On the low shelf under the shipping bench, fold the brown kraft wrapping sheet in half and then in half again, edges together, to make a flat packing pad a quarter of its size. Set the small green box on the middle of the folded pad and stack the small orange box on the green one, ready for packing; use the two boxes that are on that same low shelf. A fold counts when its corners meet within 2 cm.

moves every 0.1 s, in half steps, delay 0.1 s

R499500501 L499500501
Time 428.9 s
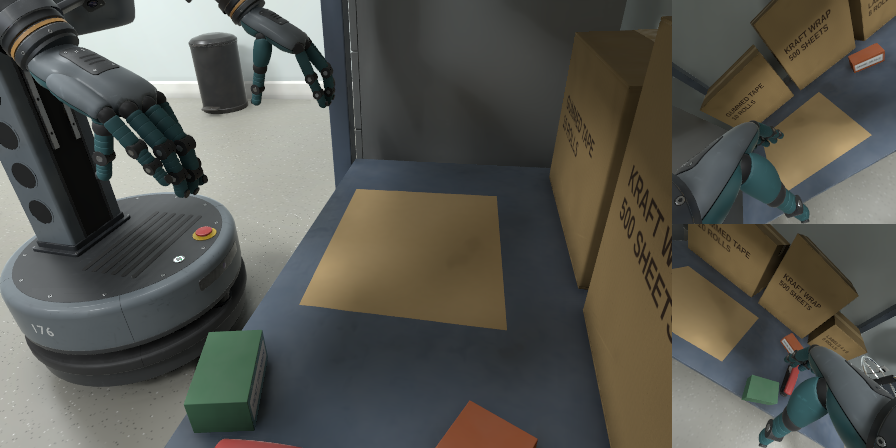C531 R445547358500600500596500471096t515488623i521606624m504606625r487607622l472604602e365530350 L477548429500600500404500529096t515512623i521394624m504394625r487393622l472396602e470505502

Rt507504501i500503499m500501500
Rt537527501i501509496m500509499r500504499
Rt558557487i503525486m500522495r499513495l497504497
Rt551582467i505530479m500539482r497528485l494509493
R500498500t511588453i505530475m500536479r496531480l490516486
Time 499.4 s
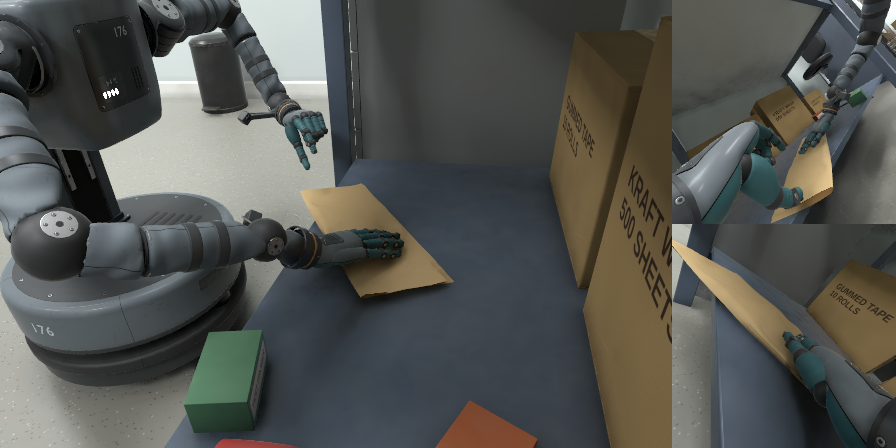C531 R497625409522596519576471558032t556603575i526644596m505656599r482646596l460622587e422556349 L478593478531568434471573562040t515492625i515418626m506457574r490460566l479461560e430525546

R495510472496492507500e514474495 L497508500496500499500t500496500i500503500m500499499r500500499l500500499
R495510483497490506500e497504500 L497508500496502499500t500499500i500497500m500500501r500500501l500500501
R495510486497490506500e489518503 L499506501496502499500l501500500
hold
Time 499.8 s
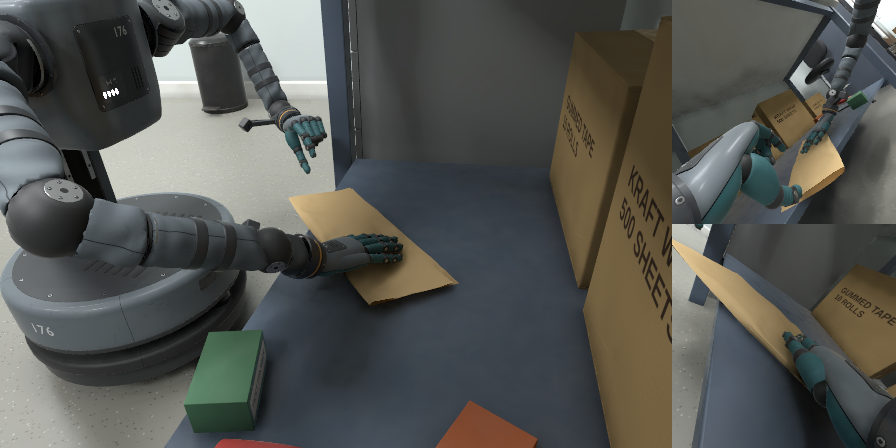C531 R497625404521596520572472564032t556603575i527645596m505656599r483646596l460622587e421555348 L477595479532565431472576559036t515489625i515419626m506456574r490460566l479461560e432527546

R493510496 L499500499
hold
hold
L500516497499500499500t500497500i500504500
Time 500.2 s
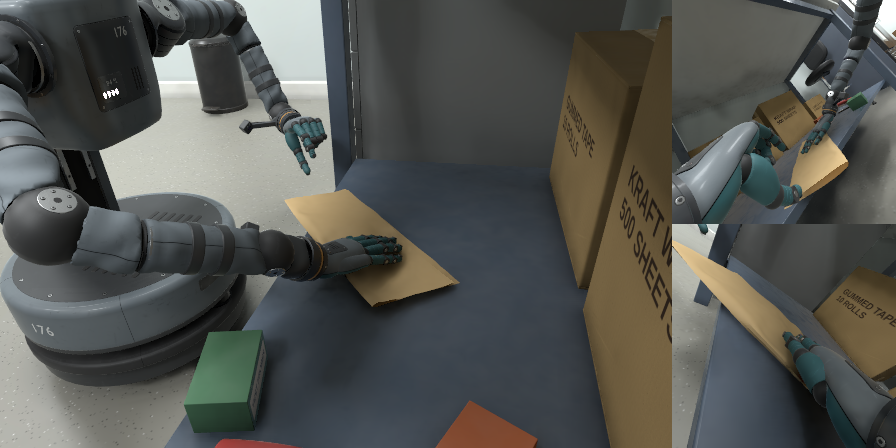C531 R497625403520596520571472564032t556603575i526645596m505656599r483646596l460622587e421555348 L477596478532565431473576559037t515489625i515417626m506457575r490460566l479461559e432528545

L499534496497500497500t500496500i500505500
L497542494497498497500t500496500i500505500
L499542493497498497500t500496500i500505500
L500540489t500496500i500505500
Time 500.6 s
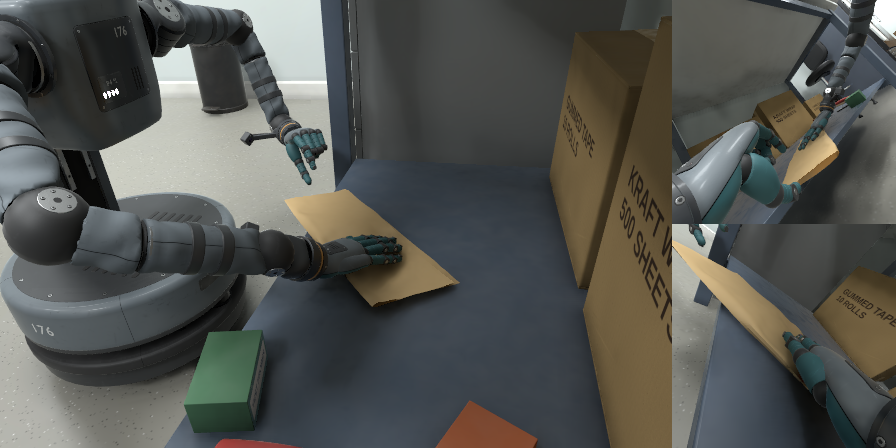C531 R497625403520596520571472564032t556603575i526645596m505656599r483646596l460622587e421555348 L477603477533563429474578557031t515485625i515422626m506457575r490460566l479461559e435533544

L503538486499500499500t500496500
L507532479t500499500
L513522471t500495499i500506499m500500498r500500498l500500499
L516512465500500500500t500498500i499500500m500500499r500500499l500500501
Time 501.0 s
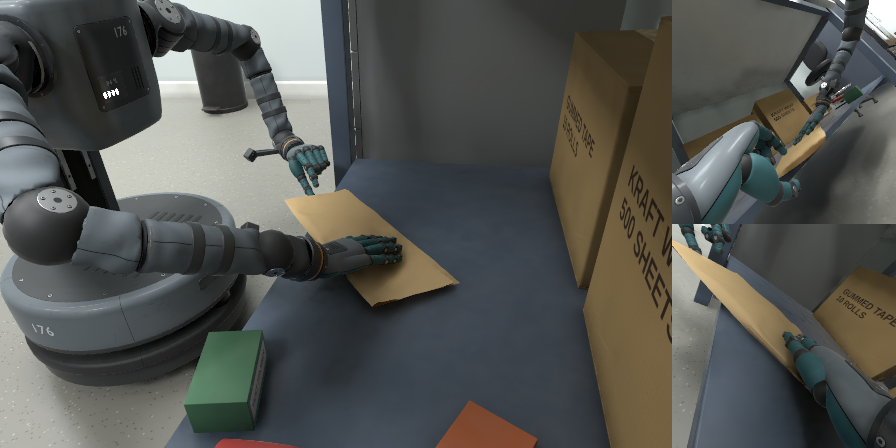C531 R497625403520596520571472564032t556603575i526645596m505656599r483646596l460622587e421555348 L479611472534561429474579556024t516481624i515427625m506457574r490460566l479461559e440543539

L515502464t499499500l500500501
L515496466i500497500m500500501r500500501l500500501
L512496472
L506498486
